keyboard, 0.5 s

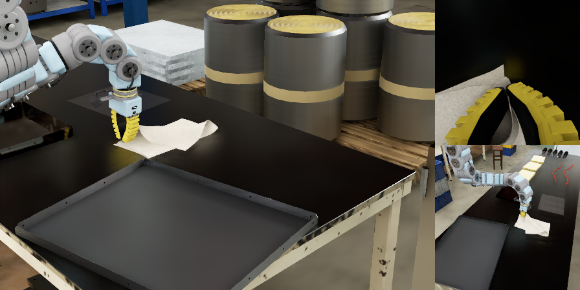R -271 721 1657, -8 99 9, -71 -12 69, 1. Camera 729, -1 41 91, 100 2 0

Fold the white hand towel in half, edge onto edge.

> d15 r52 s10 k6 e2 l6 x1
